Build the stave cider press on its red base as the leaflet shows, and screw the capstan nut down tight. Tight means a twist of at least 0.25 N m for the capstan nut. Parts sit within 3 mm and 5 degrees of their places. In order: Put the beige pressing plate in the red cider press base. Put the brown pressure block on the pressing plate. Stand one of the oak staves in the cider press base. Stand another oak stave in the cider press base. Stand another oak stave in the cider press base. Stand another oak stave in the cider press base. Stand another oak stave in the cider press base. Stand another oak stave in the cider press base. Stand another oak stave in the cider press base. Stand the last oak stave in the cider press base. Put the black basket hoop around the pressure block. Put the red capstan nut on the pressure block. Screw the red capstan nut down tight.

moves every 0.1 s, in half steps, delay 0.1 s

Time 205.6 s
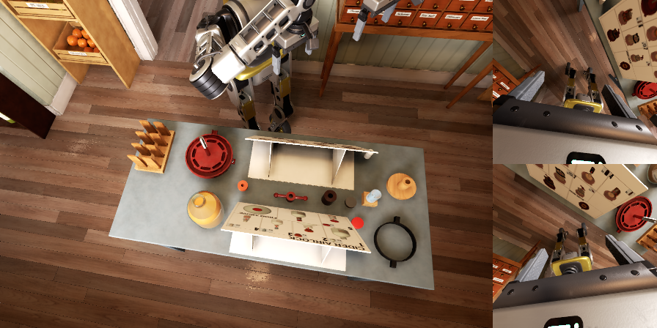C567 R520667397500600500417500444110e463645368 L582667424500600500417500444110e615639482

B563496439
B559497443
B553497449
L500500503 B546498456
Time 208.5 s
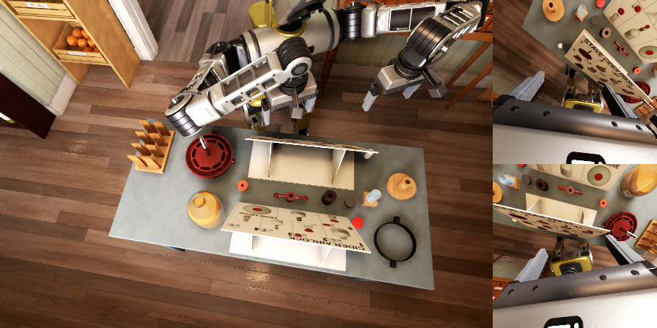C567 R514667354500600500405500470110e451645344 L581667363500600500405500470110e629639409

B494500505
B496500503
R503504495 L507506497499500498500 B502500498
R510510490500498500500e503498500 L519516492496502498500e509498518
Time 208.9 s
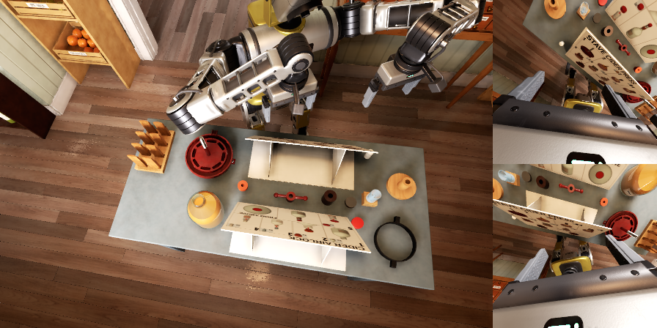C567 R514667357500600500405500469110e451645345 L581667366500600500405500469110e629639413

R519516482500496500495e504492502 L536526487492504499495e518504529
R529518482500494500500e510488502 L552532488487504497500e529520536
R536522481500494500497e515486503 L566540490485506497495e534534539
R541528472500494500500e519482505 L577548481483506495500
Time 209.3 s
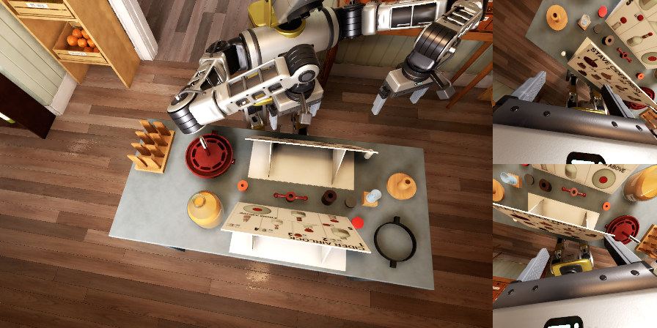C567 R519671352500600500406500466102e452644344 L590673362502600492404499472101e633641416

R540530467500494500496e519478508 L580554479482506494495
R538530467500492500500e521482506 L579554480481506495500
R536528468499492498496e524496498 L573556482481506495496
R538528467499494498500e532508492 L567562481481506495500
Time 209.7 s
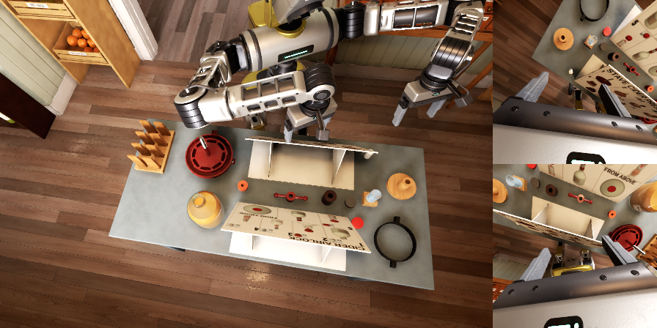C567 R527677345500600500408500461094e457640346 L608685357504598479403499477092e641651426

R539530466500494500496 L560570482479508494495
R540532467500492500500 L551576484479508494500
R540530470499492498496 L543580486476508496496
R540530470499494498500 L534584485475508497500
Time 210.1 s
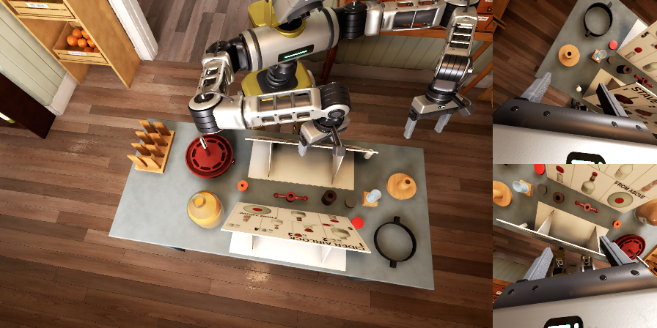C567 R536684338500600500410500456086e465643344 L620701353506593464402500483083e645661437

R539532468500494500496 L529588484475506497495
R539532468500492500500 L523588484476506496500
R539530466499492498497 L519590485476508496495
R539530468499492498500 L514590486475508497500
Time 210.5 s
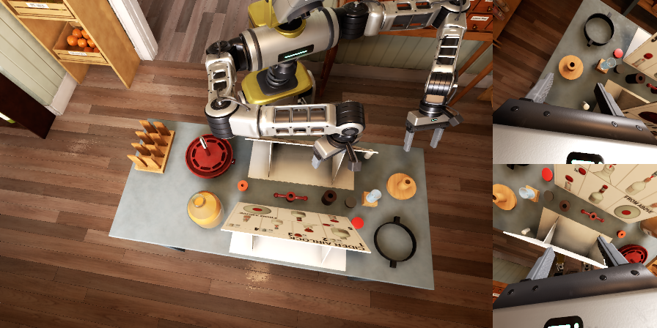C567 R545691331500600501413500451079e474647342 L626720350506585447401500488073e647670446

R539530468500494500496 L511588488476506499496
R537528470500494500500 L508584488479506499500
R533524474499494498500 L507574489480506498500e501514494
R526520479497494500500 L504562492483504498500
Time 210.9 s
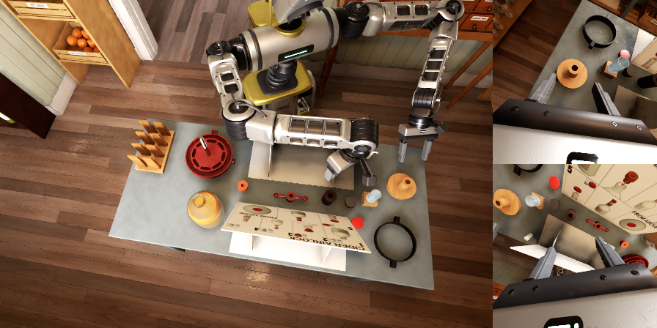C567 R553697324500600501415500447075e483651342 L628739347504574433400500494069e647676450

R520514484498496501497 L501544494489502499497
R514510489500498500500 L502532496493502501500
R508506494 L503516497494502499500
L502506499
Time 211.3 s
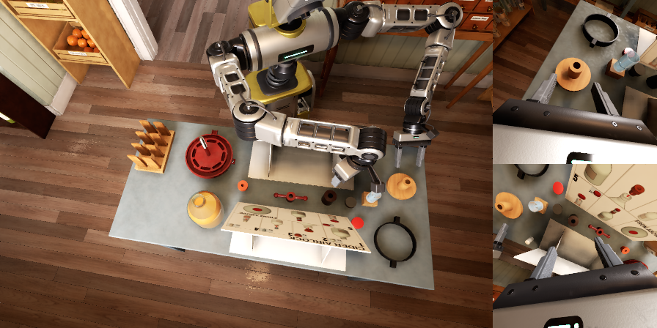C567 R557700320500600500417500445072e489654343 L629749346502569427400500496066e647678448

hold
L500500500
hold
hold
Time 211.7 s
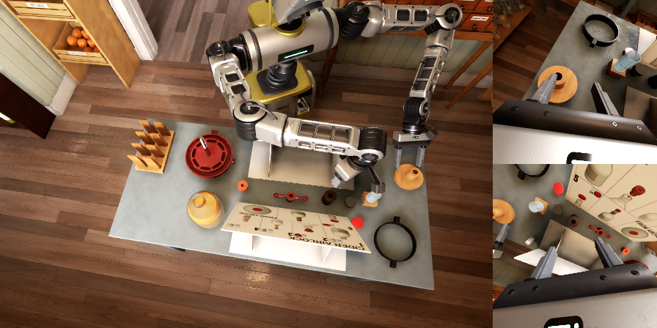C567 R557700320500600500417500445072e489654344 L629749346503568427400500496066e647679448

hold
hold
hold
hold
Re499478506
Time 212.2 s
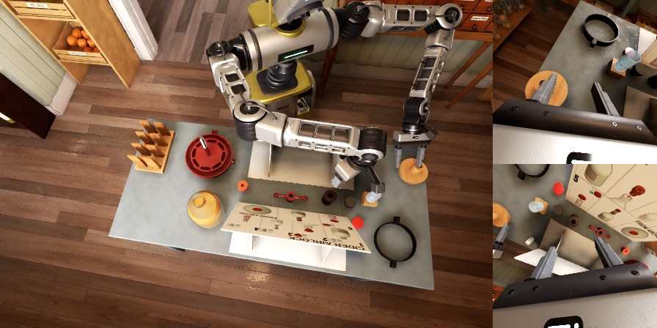C567 R557700320500600500417500445072e489654344 L629749346503568427400500496066e647679448

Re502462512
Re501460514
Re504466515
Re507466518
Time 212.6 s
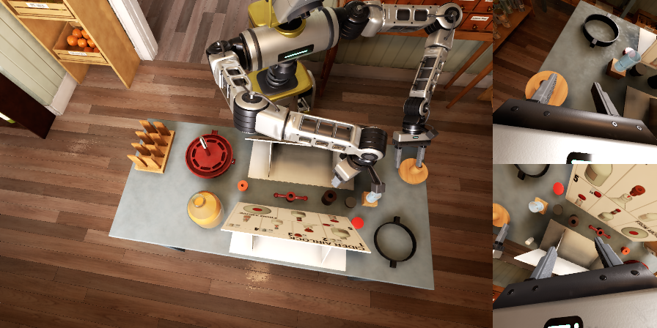C567 R557700320500600500417500445072e490648346 L629749346503568427400500496066e647679448

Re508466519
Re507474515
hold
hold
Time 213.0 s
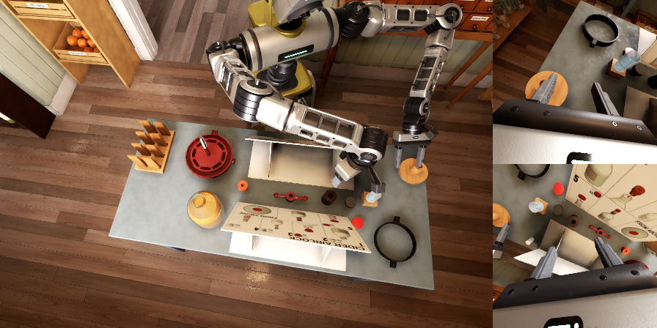C567 R557700320500600500417500445072e491641349 L629749346503568427400500496066e647679448

R500502500
R500512500 L503500500500496500500
R500526500 L508500501500492500500
R500542500 L513500503500488500500
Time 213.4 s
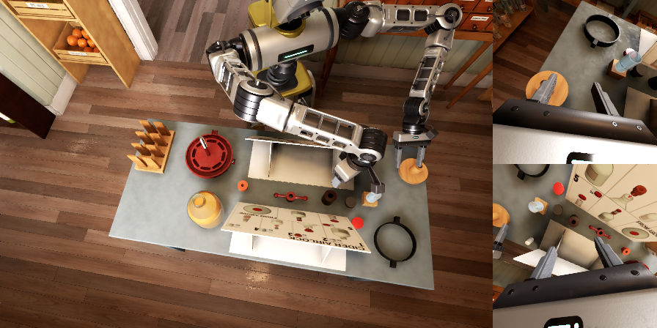C567 R557702320500600500417500445072e491641349 L629749346504568427400500494066e647679448

R501554502 L518500503500484500500
R500566503 L522500505500482500500
R500570503e502524490 L522500505500480500500
R501572502e507526492 L522502505500480500500
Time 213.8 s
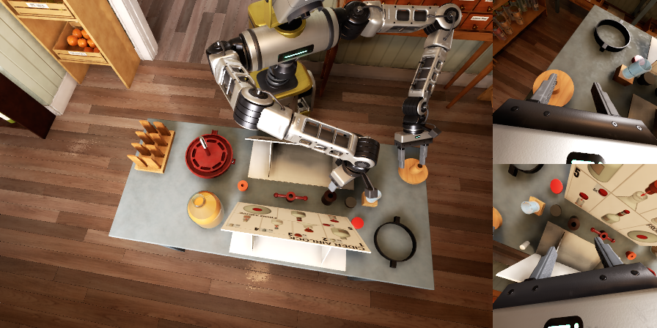C567 R557715321500600500417500445072e491646347 L634749347513568428402500482066e647679448

R504572502e509532492 L522502505500480500500
R503572500e508534494 L523502507500478500500
R501572502 L522502505500478500500
R501572502 L519502505500480500500
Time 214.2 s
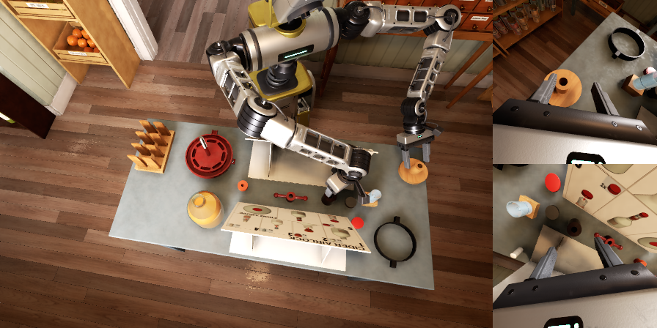C567 R558731321500600500417500445072e493653345 L639749348524568431406500467066e646680448

R501570502 L518504503500480500500
R500570500 L517514502500484500500
R498570501 L517524499500490500500
R500570503 L513534497
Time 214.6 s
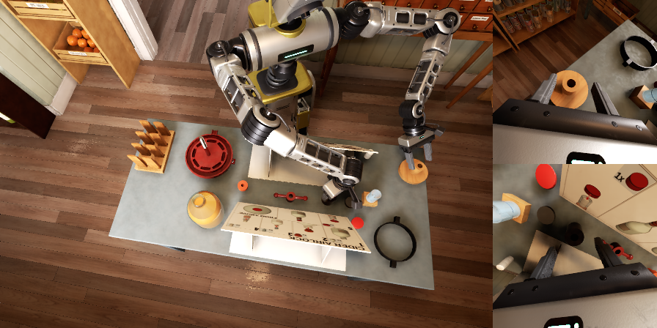C567 R558746321500600500417500445072e495662344 L643751349533568435411500454066e646681446

R500564500 L509538492500498500500
R500554500e502544499 L507536492
R500544500 L503528495
R500534500 L502518496
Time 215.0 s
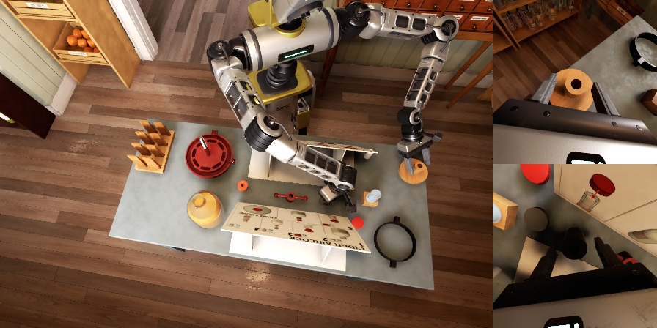C567 R558760322500600501417500445072e497672344 L645759347534568435412500453066e646685442

R500522500 L502512496
R500510500
L500502500
hold
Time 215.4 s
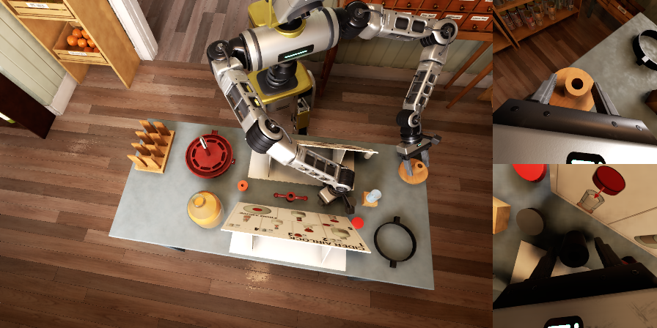C567 R558764321500600500417500445072e498676344 L645761347534568435412500453066e645686440

hold
R500500500500500500460 L500500500500500500460
R500500500500500500460 L500500500500500500460
R500500500500500500460 L500500500500500500460
R500500500500500500460 L500500500500500500466
R500500500500500500490
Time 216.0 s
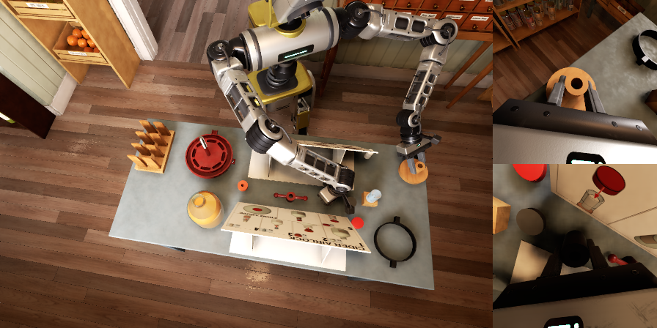C567 R558764321500600500417500445044e498676344 L645761347534568435412500453034e645686440

R500500500500500500490
R500500500500500500490
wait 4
R501486502 L500484500
R501470502 L502466499
R500450500 L499444498
R500436497 L496430501
